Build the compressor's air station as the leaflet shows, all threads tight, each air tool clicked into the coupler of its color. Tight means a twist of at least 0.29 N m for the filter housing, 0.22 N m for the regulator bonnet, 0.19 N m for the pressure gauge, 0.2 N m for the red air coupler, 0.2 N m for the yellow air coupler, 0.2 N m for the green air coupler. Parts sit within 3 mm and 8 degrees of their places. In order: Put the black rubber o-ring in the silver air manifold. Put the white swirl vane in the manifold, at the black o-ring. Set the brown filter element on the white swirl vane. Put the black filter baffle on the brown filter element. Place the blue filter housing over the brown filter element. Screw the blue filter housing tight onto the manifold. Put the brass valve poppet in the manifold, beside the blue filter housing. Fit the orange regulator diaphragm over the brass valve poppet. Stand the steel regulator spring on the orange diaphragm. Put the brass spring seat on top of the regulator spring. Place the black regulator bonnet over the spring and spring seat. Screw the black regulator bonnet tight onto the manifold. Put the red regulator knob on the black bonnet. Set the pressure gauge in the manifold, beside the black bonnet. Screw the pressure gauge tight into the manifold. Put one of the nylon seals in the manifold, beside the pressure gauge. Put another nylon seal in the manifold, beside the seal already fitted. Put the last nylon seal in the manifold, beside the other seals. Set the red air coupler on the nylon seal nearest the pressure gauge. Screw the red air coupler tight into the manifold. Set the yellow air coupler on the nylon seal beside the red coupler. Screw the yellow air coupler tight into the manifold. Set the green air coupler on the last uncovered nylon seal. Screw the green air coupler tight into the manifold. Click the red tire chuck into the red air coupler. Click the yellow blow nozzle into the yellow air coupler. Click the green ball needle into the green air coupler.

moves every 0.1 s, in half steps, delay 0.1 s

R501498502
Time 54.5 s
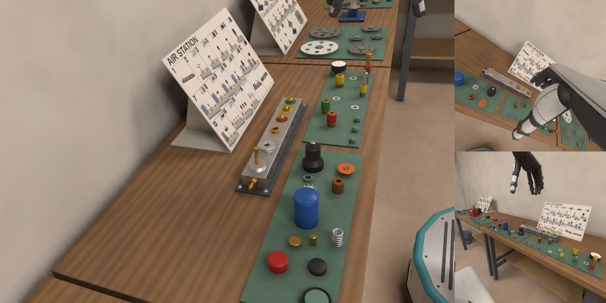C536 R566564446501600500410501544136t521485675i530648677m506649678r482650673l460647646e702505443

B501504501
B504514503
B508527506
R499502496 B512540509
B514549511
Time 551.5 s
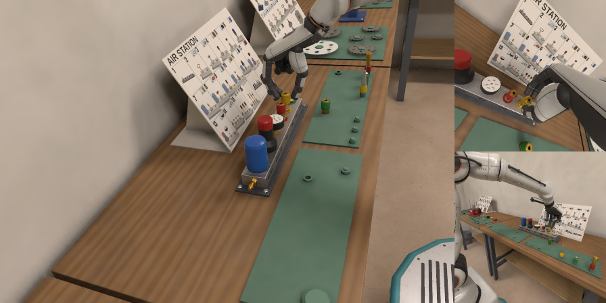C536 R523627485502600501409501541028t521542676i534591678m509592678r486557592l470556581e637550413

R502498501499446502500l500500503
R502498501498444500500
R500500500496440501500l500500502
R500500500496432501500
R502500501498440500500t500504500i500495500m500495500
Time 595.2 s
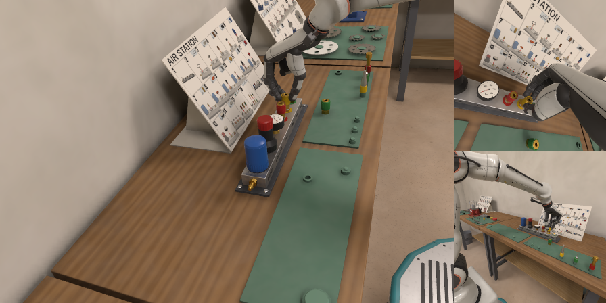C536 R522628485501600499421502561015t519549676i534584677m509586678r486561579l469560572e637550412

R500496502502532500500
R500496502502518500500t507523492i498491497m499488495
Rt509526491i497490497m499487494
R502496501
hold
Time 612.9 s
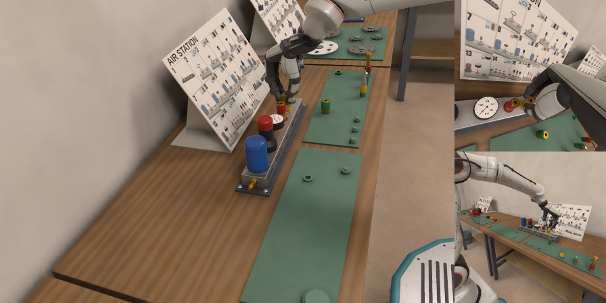C536 R521629485500600500445500584013t519549676i533579677m508588678r486561580l469560573e636550411

R503500503500512498500
R503500503500512498500
R505500503500512500500
R505500503500512500500
hold
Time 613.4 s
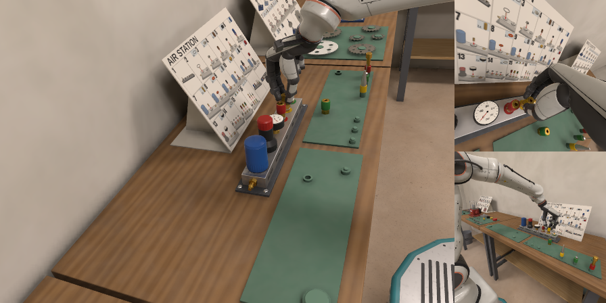C536 R521629485499600499453500588013t519549676i533579676m508588678r486561580l469560573e634551411

hold
R507500502500504498500m500481492
hold
Rt503524491
Rt501512496i499497499m499490496
Rt499500500i499500500m499500500
Rt500499500i500501500m500501500
Rt500499500i500502500m500501500
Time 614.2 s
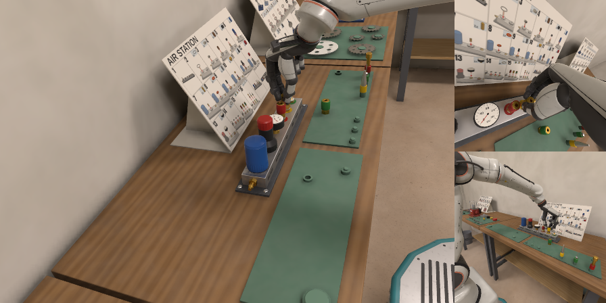C536 R521629485500600499456501590013t524550676i533579676m508590679r486561580l469560573e633551411

Rt501498500i500502500m500501500
R505502505500500500500t500498500i500503500m500502500
Rt499492500i500511501m500506499r500499502l501497503
Rt498492500i500514501m500505499r500497509l500498504
R504498499t497493500i500512501m500501499r500499507l501497508
Rt498497500i500504500m500498500r500499504l500499505
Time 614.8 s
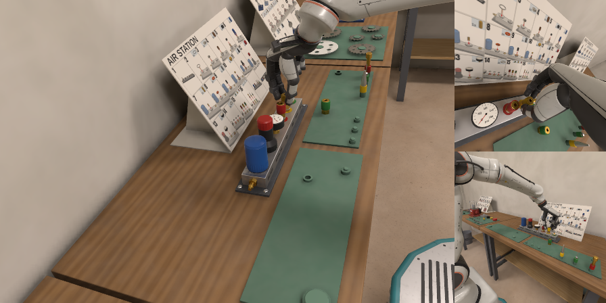C536 R522629485500600499456501590030t523542676i533590677m509596678r486559583l469557575e633551411

Ri500499500r500500503
Rl500500502
Rr500500503l501500502
Rt500501500r500500503l501500502
R502492500r500500503l501500502
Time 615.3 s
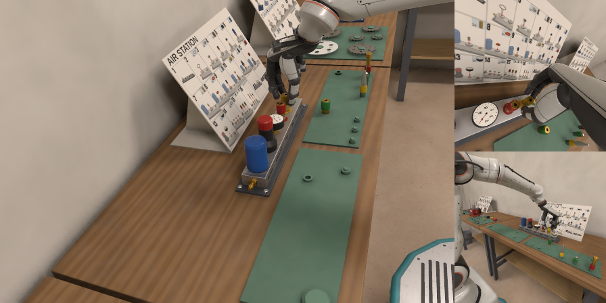C536 R522629485500600499456501590034t522539676i533593678m509594678r486558590l469556582e634551411

R502480500r500499502l500500502
R500468500r500499502
R500464500l501499501
R502470500
hold
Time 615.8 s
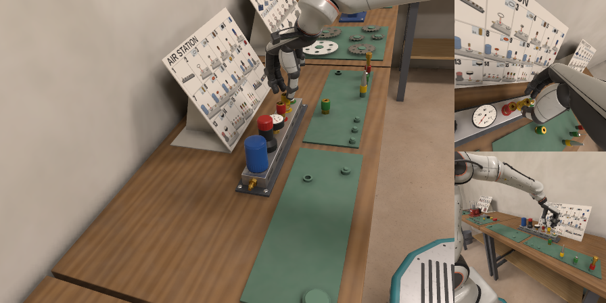C536 R521623485500600499456501590033t522540676i533593678m509594678r486557594l469556584e634551411

hold
hold
hold
R504484501500498500500t500496500i500504500m500503500
R509470502500496500500
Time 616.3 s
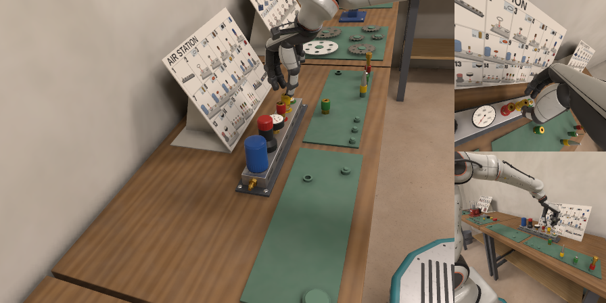C536 R522622485500600499456501590033t522540676i533593678m509594678r486557594l470555584e634551411

R517476504500490500500
R528496504500482500500
R538510505498474500500
R547514507498468500500
R552516510500466502500
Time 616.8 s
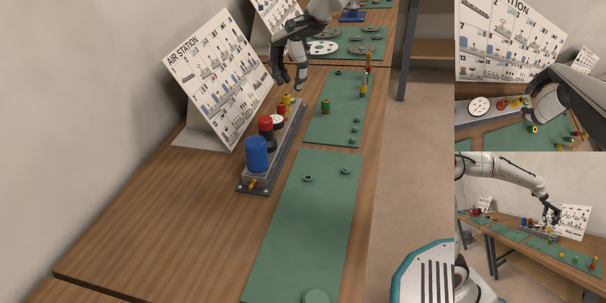C536 R527619486501600499444501583040t522536676i533597678m509597678r486557594l470555584e640550409

R554518510500464502500
R556518509500464500500
R556520511498464500500
R554518510498464500500
R551518508498466500500
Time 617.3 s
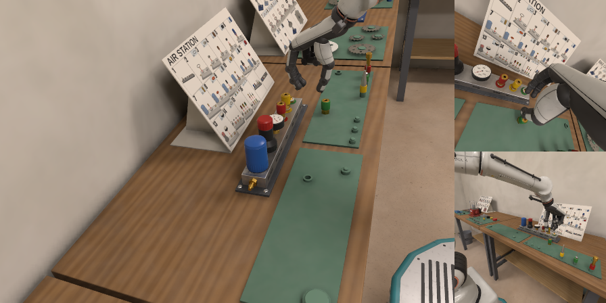C536 R541624488501600500419501559040t522536676i533597678m509597678r486557594l470555584e649548405

R543514508500472500500
R532516507500478500500
R521522503498486499500
R511526502498492499500
R504516501
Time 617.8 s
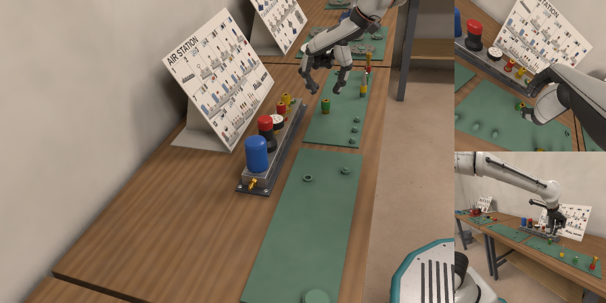C536 R551629490500600500407500538040t522536676i533597678m509597678r486557594l470555584e650548404

hold
hold
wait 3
R500500498
hold
R500498500
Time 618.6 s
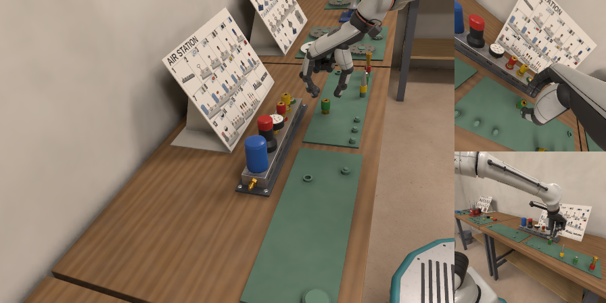C536 R552632490501600499407501537040t522536676i533597678m509597678r486557594l470555584e650548405

hold
hold
R502508500
R502518500
R502526500
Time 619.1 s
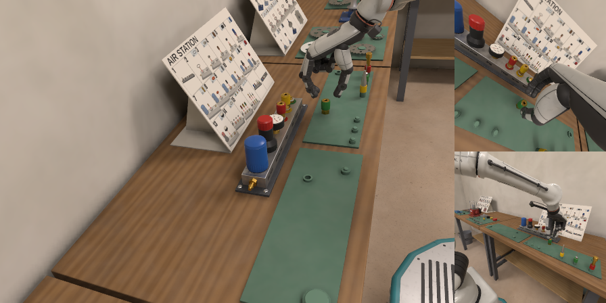C536 R551632490501600499407501537040t522536676i533597678m509597678r486557594l470555584e650548405

R502528500
R502524500502500500500
R502516500
hold
hold
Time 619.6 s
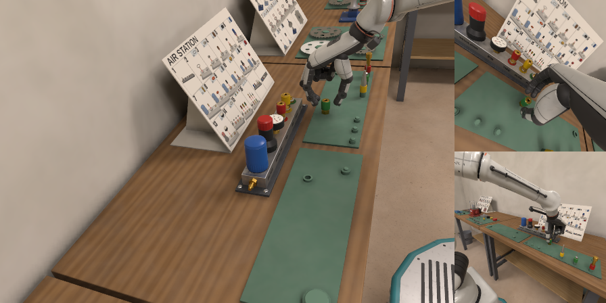C536 R552639490501600500407501537040t522536676i533597678m509597678r486557594l470555584e649549406

hold
Rt500505500i500497500m500495500
hold
Ri500497500m500495500
Rt500503500i500496500m500495500
Rt500503500m500495500
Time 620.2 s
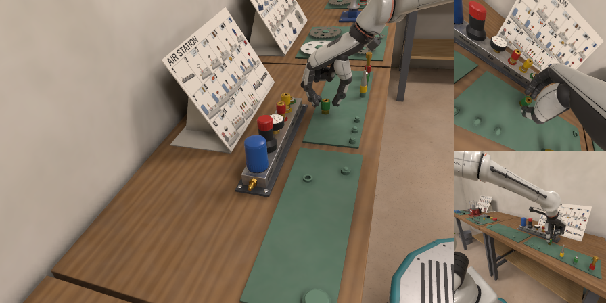C536 R552639490501600500407501537031t522540676i533594678m508592678r486557594l470555584e649549406

Rt499503500i500496500m500495500
Rt499503500i500496500m500495500
Rt500503500m500495500
Rt500503500i500496500m500495500
Rt500499500i500496500m500500499
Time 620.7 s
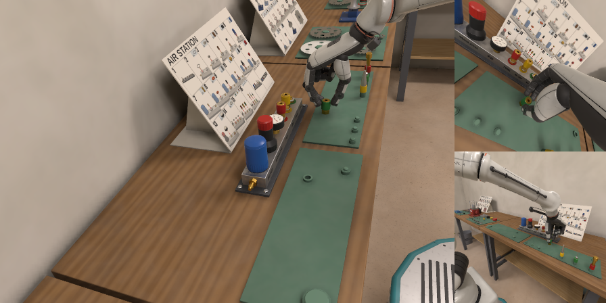C536 R552639490501600500407501537021t521544676i533588678m508585678r486557594l470555584e649549406

Ri500496500
Rt500502500i500501500m500498499
Rt501509498i500499499m500495499r500500498l500501499
Rt501513497i499497499m500493498r500500496l501500496
Rt501507498i500498499m500495498r500500496l501500496
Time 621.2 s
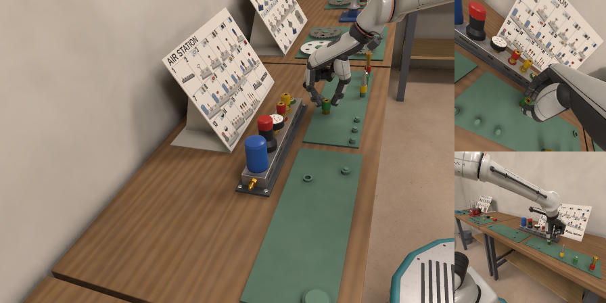C536 R552639490501600500407501537019t521545677i534586678m509584678r486557593l470555584e649549406

Rt500507498i499497499r500500496l501501496
Rt500509498i499496499m500494498r500500496l501501496
Rr500500496
R501494498r499501496l500501497
R501484498t500510497r499501496l500500497
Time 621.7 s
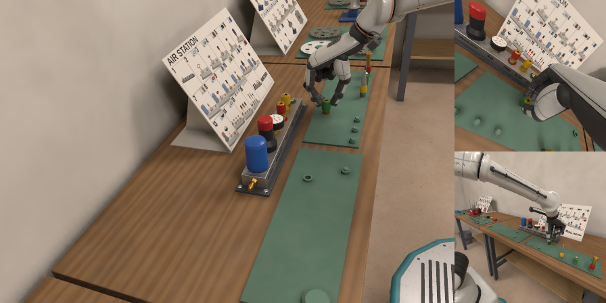C536 R552639490501600500407501537017t522546676i533586678m509583678r487557587l471556578e649549406

R500472500r500501496l500501497
R500468500
R502474500m500493497r500502497l500501498
Rt501512497i500495499r499502498l500501498
R500496500t501513496i499495498m499492496
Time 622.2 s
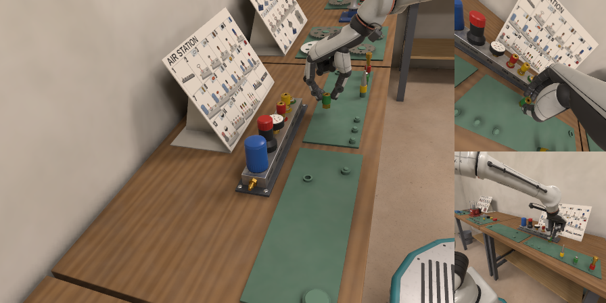C536 R552633490501600500407501537017t522546676i533586678m509583678r486558581l470558574e650548405

Rt501514496i499494498r499502499l500501499
hold
R500494498500498500500m500492497
R496484499500494500500
R488480503500490500500
